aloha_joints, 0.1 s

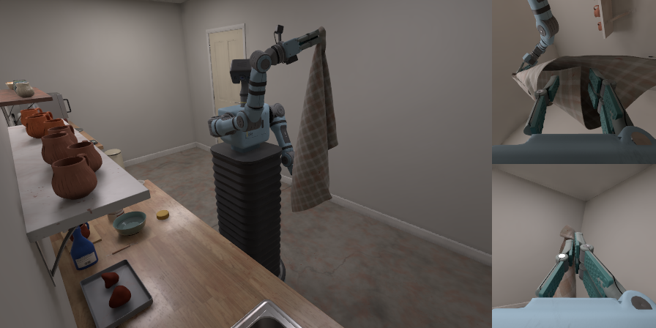R joints 101 8 63 83 -71 153, 486 -65 1724, 32 90 31, 91 -38 16, 1. L joints 26 -7 37 127 -96 -44, 423 -17 1116, 15 -74 66, 34 -59 -73, 52. Torso joints 481. Camera 1102 -954 1678, -70 60 -39, 67 74 -4
[0.447, -0.119, 0.638, 2.218, -1.675, -0.773, 0.43, 1.762, 0.138, 1.102, 1.452, -1.240, 2.677, 0.01, 0.481]

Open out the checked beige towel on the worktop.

[0.439, -0.154, 0.713, 2.191, -1.618, -0.747, 0.43, 1.762, 0.139, 1.104, 1.453, -1.239, 2.678, 0.04, 0.481]
